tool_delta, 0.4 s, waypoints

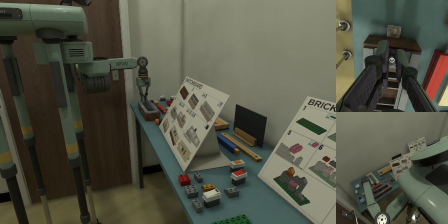R -163 354 1329, 0 100 0, 90 0 43, 8. Base. Camera 1184, 0 32 95, 100 1 0

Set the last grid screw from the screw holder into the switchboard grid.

R499503502500500571492 B500500500
